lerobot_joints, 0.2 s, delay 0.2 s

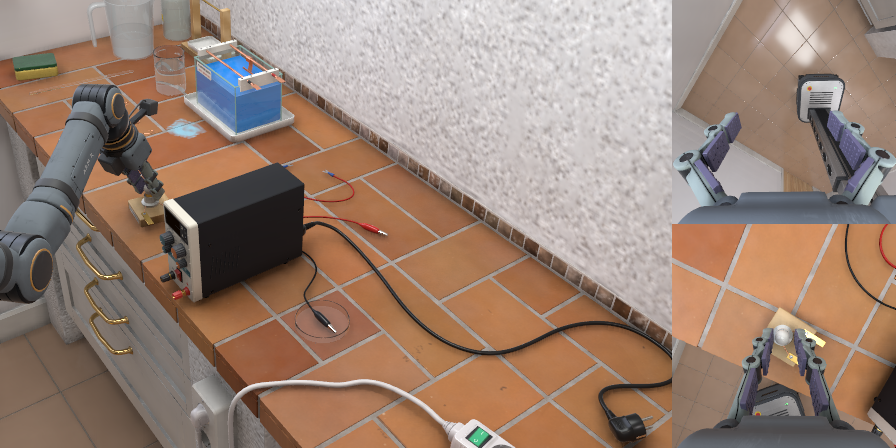R joints 42 5 66 -4 -86 18, 696 -285 58, 38 -15 -91, -36 -93 0, 28. L joints -2 134 119 129 -69 22, 402 338 267, 0 0 -100, 0 -100 0, 106. Torso joints 729. Camera -479 -742 908, 80 7 -60, 13 -99 5
{"right_j1.pos": 42.4, "right_j2.pos": 4.5, "right_j3.pos": 66.5, "right_j4.pos": -4.2, "right_j5.pos": -86.1, "right_j6.pos": 18.1, "right_grip.pos": 26, "left_j1.pos": -1.6, "left_j2.pos": 133.6, "left_j3.pos": 119.1, "left_j4.pos": 129.1, "left_j5.pos": -68.9, "left_j6.pos": 22.2, "left_grip.pos": 100, "t1.pos": 728.6}

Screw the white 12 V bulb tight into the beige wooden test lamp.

{"right_j1.pos": 41.6, "right_j2.pos": 9.1, "right_j3.pos": 67.3, "right_j4.pos": 8.7, "right_j5.pos": -85.0, "right_j6.pos": -3.5, "right_grip.pos": 26, "left_j1.pos": -1.7, "left_j2.pos": 133.7, "left_j3.pos": 119.1, "left_j4.pos": 129.1, "left_j5.pos": -68.9, "left_j6.pos": 22.2, "left_grip.pos": 100, "t1.pos": 728.6}
